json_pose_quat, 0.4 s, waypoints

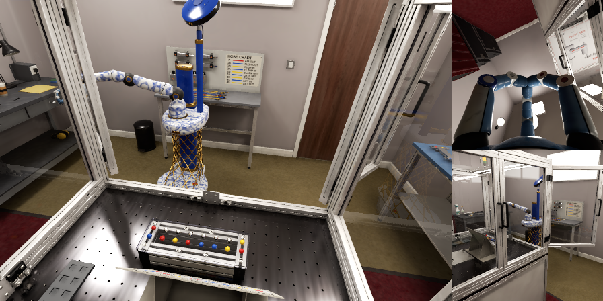R 511 -584 1148, 94 10 -32, 19 61 77, 0, tips 0 -8 133, 6 3 134, -7 3 134. Base. Camera 1689 611 1682, -84 -11 -52, -16 99 5
{"arm": {"position": [0.511, -0.584, 1.148], "rotation": [0.505, 0.330, 0.741, 0.294], "gripper": 0.000, "thumb": [0.000, -0.008, 0.133], "index": [0.006, 0.003, 0.134], "middle": [-0.007, 0.003, 0.134]}, "base": [0.000, 0.000, 0.000]}

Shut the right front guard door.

{"arm": {"position": [0.537, -0.570, 1.149], "rotation": [0.511, 0.331, 0.738, 0.292], "thumb": [0.000, -0.005, 0.131], "index": [0.001, 0.000, 0.130], "middle": [-0.002, 0.001, 0.130]}}
